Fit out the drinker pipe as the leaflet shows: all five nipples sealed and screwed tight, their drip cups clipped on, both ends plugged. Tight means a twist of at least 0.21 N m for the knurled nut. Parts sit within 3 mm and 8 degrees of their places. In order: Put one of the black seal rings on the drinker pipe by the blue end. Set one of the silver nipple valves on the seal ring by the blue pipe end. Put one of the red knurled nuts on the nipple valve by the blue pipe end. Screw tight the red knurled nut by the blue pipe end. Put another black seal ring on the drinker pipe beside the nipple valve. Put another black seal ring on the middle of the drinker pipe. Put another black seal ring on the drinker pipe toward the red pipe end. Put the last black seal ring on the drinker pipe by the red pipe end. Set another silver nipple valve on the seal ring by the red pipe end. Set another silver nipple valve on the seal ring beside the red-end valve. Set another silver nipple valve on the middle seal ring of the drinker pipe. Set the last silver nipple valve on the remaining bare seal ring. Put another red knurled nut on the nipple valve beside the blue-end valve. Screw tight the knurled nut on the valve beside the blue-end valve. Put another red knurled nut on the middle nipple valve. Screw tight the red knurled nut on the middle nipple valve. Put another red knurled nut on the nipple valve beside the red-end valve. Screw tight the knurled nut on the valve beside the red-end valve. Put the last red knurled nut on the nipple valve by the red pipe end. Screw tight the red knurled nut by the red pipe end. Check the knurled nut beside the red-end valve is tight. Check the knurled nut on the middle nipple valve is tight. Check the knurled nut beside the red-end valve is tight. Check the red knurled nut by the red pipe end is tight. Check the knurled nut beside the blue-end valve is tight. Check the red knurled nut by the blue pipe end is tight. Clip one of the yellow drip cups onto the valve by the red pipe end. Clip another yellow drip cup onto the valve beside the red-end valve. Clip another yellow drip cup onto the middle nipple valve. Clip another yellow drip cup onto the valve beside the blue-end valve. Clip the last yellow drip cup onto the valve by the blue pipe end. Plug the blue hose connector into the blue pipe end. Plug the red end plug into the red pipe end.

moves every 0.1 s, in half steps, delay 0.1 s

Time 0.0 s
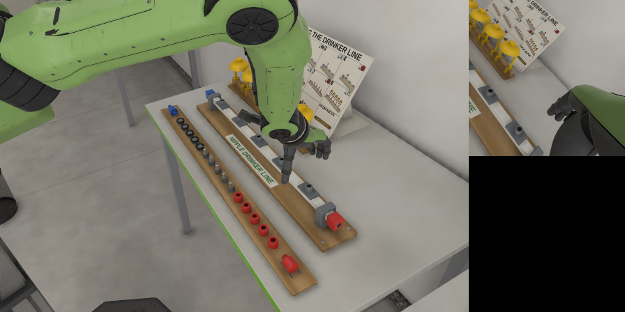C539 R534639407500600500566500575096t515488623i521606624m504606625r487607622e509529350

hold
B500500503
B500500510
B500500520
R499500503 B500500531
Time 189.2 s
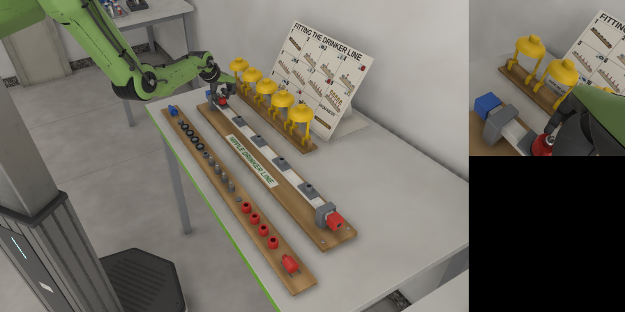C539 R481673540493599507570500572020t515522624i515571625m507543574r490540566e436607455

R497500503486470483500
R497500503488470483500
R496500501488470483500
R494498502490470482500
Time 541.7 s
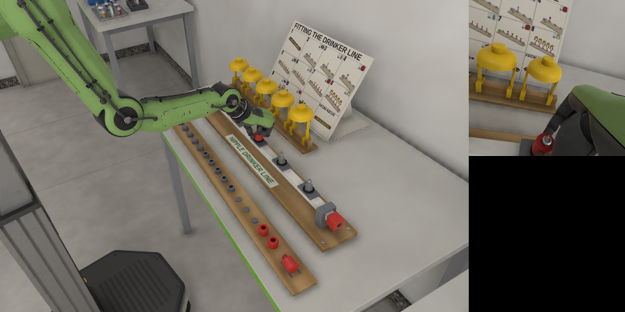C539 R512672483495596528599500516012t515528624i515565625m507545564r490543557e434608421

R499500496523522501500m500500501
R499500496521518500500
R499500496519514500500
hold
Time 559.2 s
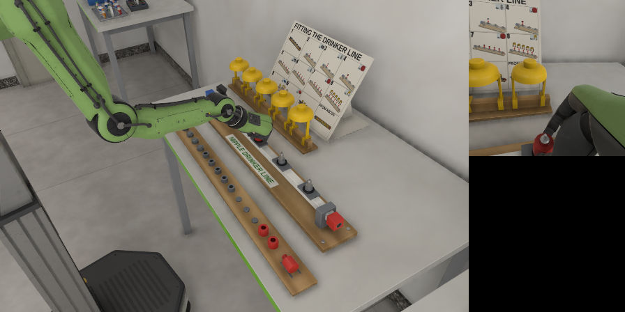C539 R512673482500589546600500498011t514528624i515564625m507545563r490543556e431609418

hold
Rt503515496i502486496
Rt501505499i501495499
Rt500499500i500501500
Rt500498500i500502500
Rt500497500i500503500
Rt500497500i500503500
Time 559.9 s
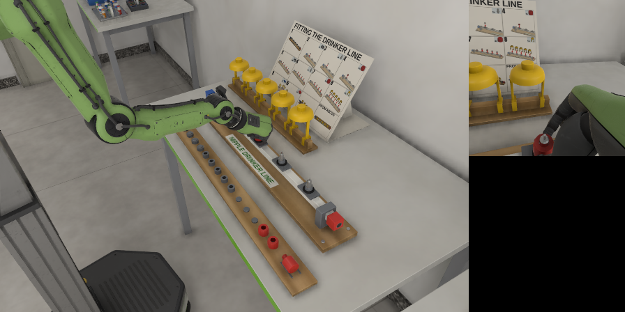C539 R512672482502588548600500497015t514526624i515566625m507545563r490543556e430609417

hold
Rt501499500i500502500m500499504r500499503
R500500500498500501500t501499500m500498507r500498506
R501500502490494501500i500501500m499498507r500497507
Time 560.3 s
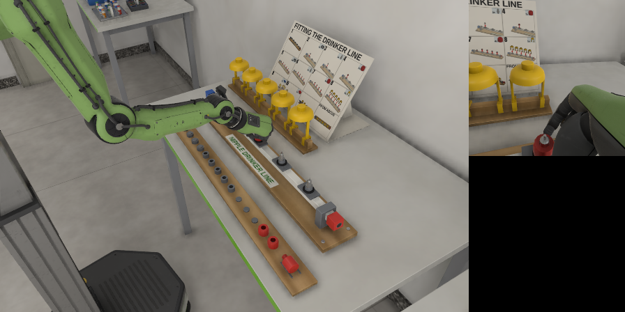C539 R512672482502588548600500497018t514523624i515569625m507544564r490543557e430609417

R501498504481486500500i500501500m499500506r500499505
R500498506475480499500r500500504
R500498506474476498500m500500502
R500500506474474498500m500500502r500500502
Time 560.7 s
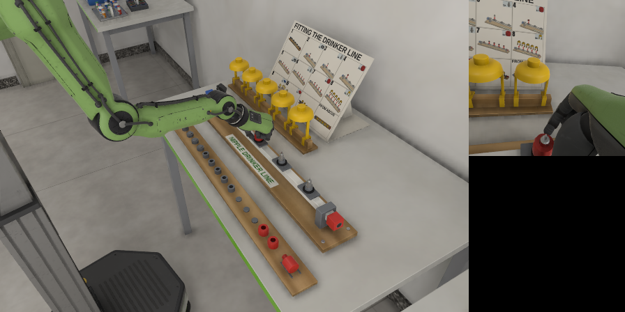C539 R512672482498593538600500506019t514523624i515571625m506543572r490541564e432609419

R501498504476474497500
R499498504478474496500
R499500504477472494500t501500500m500501501
R499500504479472494500
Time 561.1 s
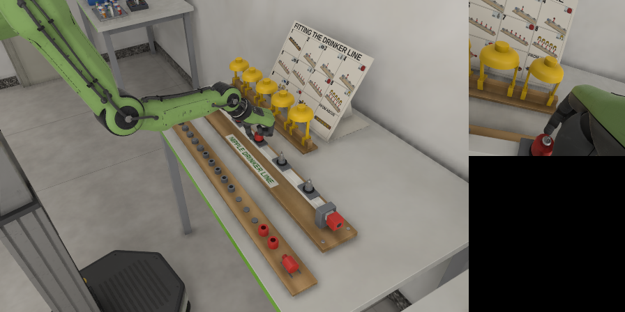C539 R512672482495598521597500524019t514523624i515571625m506543573r490541566e435608422

R499498504479472494500
R497500505481470491500
R497498505482470491500
R497500503482470491500
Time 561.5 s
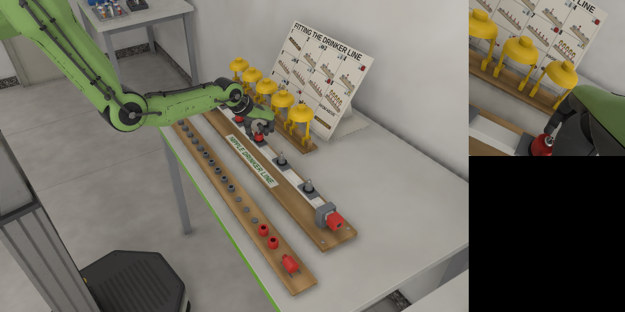C539 R512672483497600505590500543020t515523624i515571625m506544574r490541566e436607425

R497498503482470489500
R497500503484470488500
R497500503486472488500
R497502503486472488500
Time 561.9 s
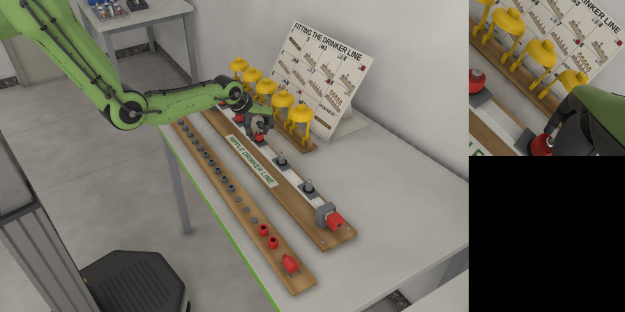C539 R512672483505600493579500561020t515523624i515571625m506544574r490541566e436607426

R497502503485470486500
R496500501485470484500
R496500501486472483500
R496500501488472483500
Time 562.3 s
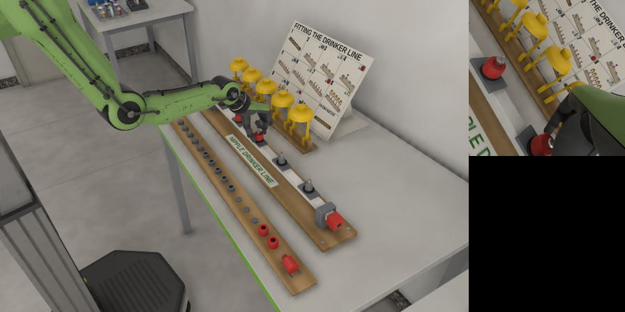C539 R512672483517597485564501577020t515523624i515571625m506544574r490541566e434607426

R494502500488472481500
R494502500488472481500
R494502500490474480500
R496502499491474478500
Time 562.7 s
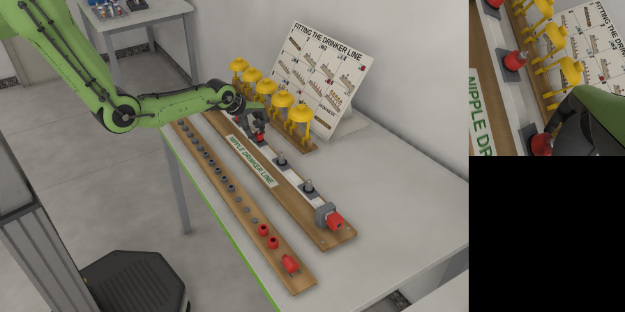C539 R512672483533592481548501588020t515523624i515571625m506544574r490541566e431609425

R493504498491476478500
R496502499491478478500
R496502501492482481500
R498502501496490489500
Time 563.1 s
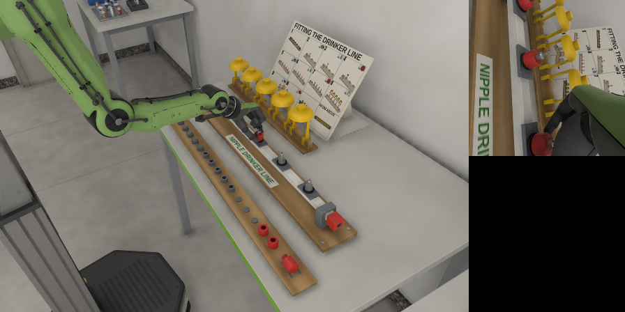C539 R512672482550585483532500595020t515523624i515571625m506544574r490541566e427610423

hold
hold
R500500500500500500500t500503500i500496500
Rt500504500i500495500
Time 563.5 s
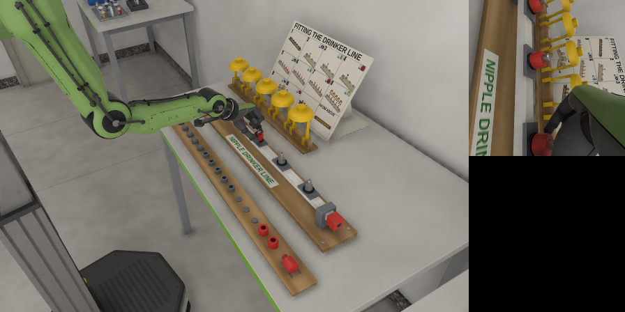C539 R512672483556582484528500596020t515523624i515571625m506544574r490541566e426610423

Rt500504500i500495500
Rt500503500i500495500
Rt500503500i500500499
Rt500502500i501495499
Rt501509498i502488497m500500498r500500498
Rt501517495i502481494m500500497r500500497
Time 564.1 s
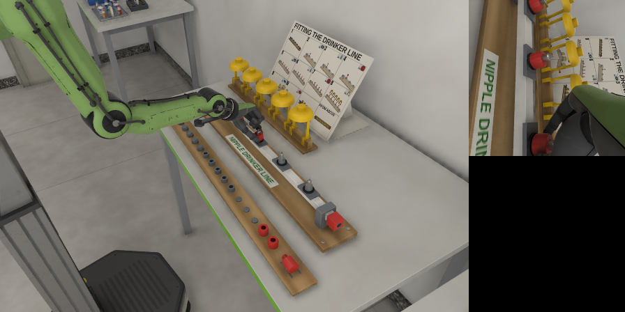C539 R512672483556582484528500596014t515527624i515567625m506544574r490541566e426610423

Rt501519494i502480493m500500497r500500497
R500500500502506508500i503480493m500500497r500500497
R502498499505514515500i503480494m500500497r500500497
R504496499506518521500t502515496i503483495m500500497r500500497
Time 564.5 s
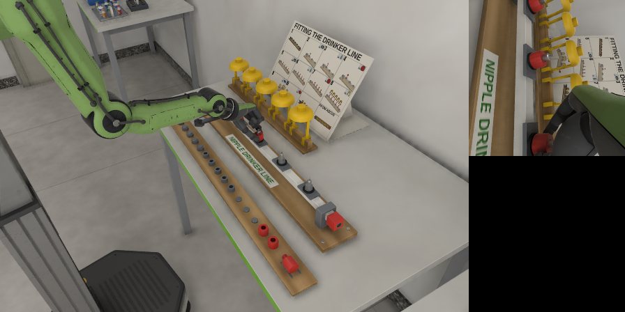C539 R512673483554583483529500596011t515529624i515565625m506544571r490541563e427610423

R504496501508522520500t502509498i502489498m500500497r500500497
R504498501509524522500t502511497i502487497m500500497r500501497
R504498499511526522500t501510497i501489497m500500497r500501497
R504498499510526520500t501508498i501491498m500500497
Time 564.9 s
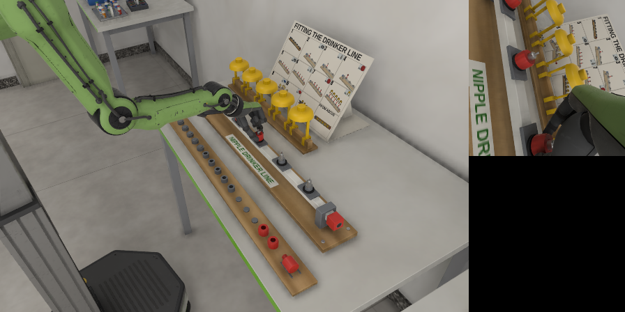C539 R512672483538590481543500590012t515528624i515565626m506544567r490541559e430609425

R504498499510526518500m500500497r500501498
R504498499512526517500t502508498m500501498
R504498499512526517500r500501499
R504500499513528515500
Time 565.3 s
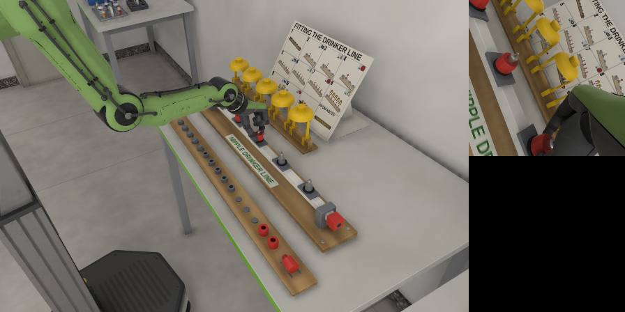C539 R512672483523596483559500581012t514528624i515565626m507544563r490542556e433608426

R504500499513528515500
R503500497512528513500
R503500497514528512500
R503500497514528512500
